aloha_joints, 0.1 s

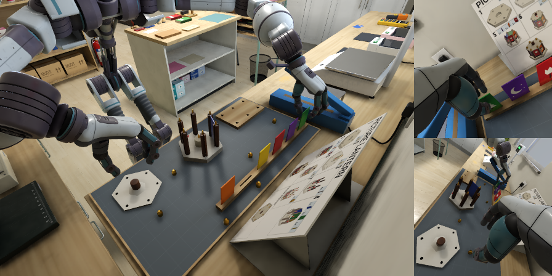R joints 92 57 -52 89 105 -83 -53, 742 -326 214, 0 0 -100, 17 99 0, 62, tips 21 17 153, 30 99 155, 5 99 155. L joints 110 50 -92 88 53 -52 52, 901 295 107, 8 0 -100, -100 -1 -8, 25, tips 22 -35 153, 30 -80 155, 6 -81 155. Torso joints 433. Base. Camera 1161 -437 610, -57 49 -66, 70 71 -7
[1.914, 0.878, -1.609, 1.537, 0.928, -0.899, 0.911, 0.21, 0.022, -0.035, 0.153, 0.030, -0.080, 0.155, 0.006, -0.081, 0.155, 1.601, 0.987, -0.904, 1.545, 1.830, -1.448, -0.920, 0.52, 0.021, 0.017, 0.153, 0.030, 0.099, 0.155, 0.005, 0.099, 0.155, 0.433, 0.000, 0.000, 0.000]

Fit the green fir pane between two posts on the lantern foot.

[1.914, 0.880, -1.609, 1.539, 0.927, -0.899, 0.911, 0.14, 0.021, -0.039, 0.153, 0.030, -0.076, 0.155, 0.006, -0.076, 0.155, 1.601, 0.987, -0.904, 1.545, 1.830, -1.448, -0.920, 0.52, 0.021, 0.017, 0.153, 0.030, 0.098, 0.155, 0.006, 0.099, 0.154, 0.433, 0.000, 0.000, 0.000]
